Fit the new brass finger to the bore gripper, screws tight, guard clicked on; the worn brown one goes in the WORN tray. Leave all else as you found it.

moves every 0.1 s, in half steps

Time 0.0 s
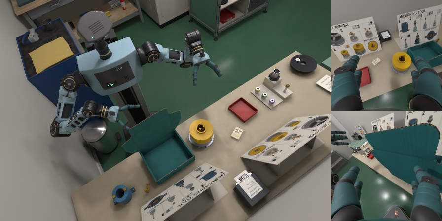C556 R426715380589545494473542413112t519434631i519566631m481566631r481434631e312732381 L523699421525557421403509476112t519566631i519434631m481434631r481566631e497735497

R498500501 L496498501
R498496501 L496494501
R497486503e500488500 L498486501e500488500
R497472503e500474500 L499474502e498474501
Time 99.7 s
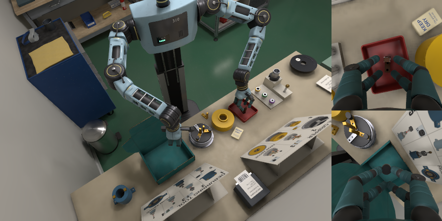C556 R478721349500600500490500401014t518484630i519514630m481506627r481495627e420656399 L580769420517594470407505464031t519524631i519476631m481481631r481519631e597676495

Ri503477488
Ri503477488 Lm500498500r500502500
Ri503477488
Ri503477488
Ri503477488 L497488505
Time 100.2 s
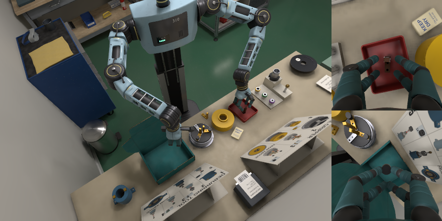C556 R478721349500600500490500401014t518484630i519514630m481506627r481495627e420656399 L580769420517594470407505464033t519524631i519475631m481477631r481524631e597676495

Ri503477488 L494464510
Ri503477488 L489436513
Ri503477488 L479416516
Ri503477488 L460416515500496500500
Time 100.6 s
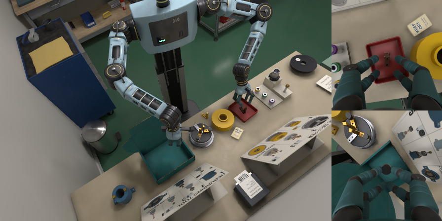C556 R478721349500600500490500401014t518484630i519514630m481506627r481495627e420656399 L578759422517594469407505464033t519524631i519475631m481476631r481524631e599671499

Ri503477488 L430436509500490500500
Ri503477488 L399462500502484499500
Ri503477488 L380480493502480499500
Ri503477488 L373488491500480500500
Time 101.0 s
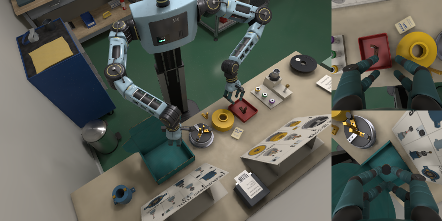C556 R478721349500600500490500401014t518484630i519514630m481506627r481495627e420656399 L562752422520594472410505456033t519524631i519475631m481476631r481524631e597674495

Ri503477488 L371492491499480502500
Ri503477488 L372494493499480502500e452562422
Ri503477488 L372494495497480503500
Ri503477488 L374494493496480501500
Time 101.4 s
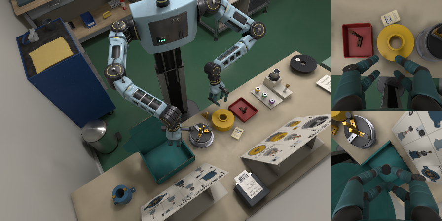C556 R478721349500600500490500401014t518484630i519514630m481506627r481495627e420655399 L540751421522594473416503445033t519524631i519475631m481476631r481524631e590685482

Ri503477488 L374496493494480502500
Ri503477488 L384504492494482502500e423546423
Ri503477488 L406526490497484503500e437522428
Ri503477488 L437546488497490503500e453506440
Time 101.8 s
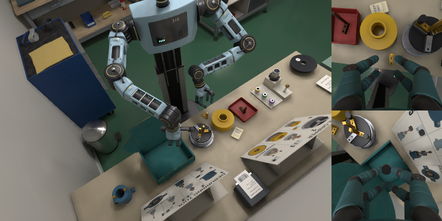C556 R478721349500600500490500401014t518484630i519514630m481506627r481495627e420656399 L521753419524593473423501436033t519524631i519475631m481476631r481524631e577693469

Ri503477488 L470558487499494502500e470504467
Ri503477488 L494552491
Ri503477488 L503532497
Ri503477488
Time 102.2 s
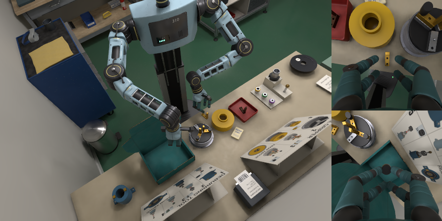C556 R478721349500600500490500401014t518484630i519514630m481506627r481495627e420656399 L519761417524593473424500435033t519524631i519475631m481476631r481524631e573694465

Ri503477488
Ri503477488
Ri502477488
Ri502477488
Ri502477488
Rt500515494i502477488
Ri502477488
Ri502477488
Ri502477488
Rt500514494i502477488
Ri502477488m500488493
Ri502477488
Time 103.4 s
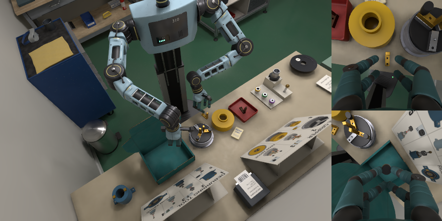C556 R478721349500600500490500401014t518485630i519514630m481506627r481495627e420656399 L519761417523593473424500435033t519524631i519475631m481476631r481524631e573694466

Ri502477488
Ri502477488m500487493 L501500502
Rt500515494i502477488
Ri502477488
Ri502477488
Ri502477488
Ri502477489m500488494
Rt500514494i502477489 L501500502t500497500i500504500m500503500r500497500
Ri502477489r500512493 L501514498t500494499i500510498m500509498r500490498
Ri502477488 L504532491t500498500i500503500m500502500r500498500
Ri502477488 L505544488t500492497i500513496m500512496r500488496
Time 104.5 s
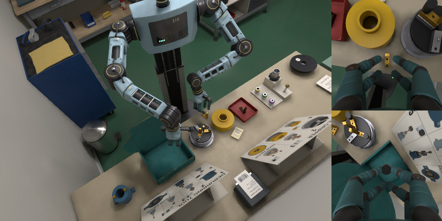C556 R478721349500600500490500401014t518485630i519514630m481506627r481495627e420656399 L519765416524593473424500435023t519520631i519481631m481481630r481518630e572695466

Ri502477488m500487493r500513493 L508544490t500501501i500498501m500498501r500503501
Ri502477488 L507530494
Rt501515494i502477488 Lm500494502
Ri502477488
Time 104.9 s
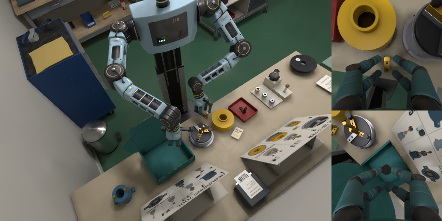C556 R478721349500600500490500401014t518485630i519515630m481506627r481495627e420656399 L520770415524593473424500435024t519521631i519480631m481480631r481520631e571696466

Ri502477488 Li500498500
Ri502477488
Rt500514494i502477489 Lt500495500i500504500m500503500r500496500
Ri502477489m500488493 Lt500494500i500505500m500504500r500495500
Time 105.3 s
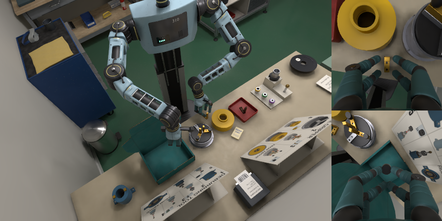C556 R478721349500600500490500401014t519485630i519514630m481506627r481495627e420656399 L520770415523593473424500435022t519519632i519481631m481481631r481519631e571696466

Ri502477489r500512493 Lt500494499i500505500m500505500r500495500
Ri502477488 Lt500494499i500506500m500504500r500495500
Ri502477488r500513493 Lt500494500i500505500m500504500r500495500
Rt500515494i502477488m500487493 Li500505500m500504500r500495500
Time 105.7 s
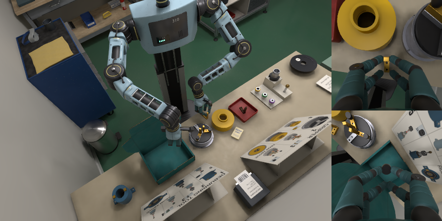C556 R478721349500600500490500401014t519485630i519514630m481506627r481495627e420656399 L520770415523593473424500435009t519512631i519486632m481486631r481513631e571696466

Ri502477488 Lt500501500i500501500m500504500r500495500
Ri502477488 Lm500504500r500495500
Ri502477488 Lm500504500r500495500
Ri502477489 Lm500504500r500495500
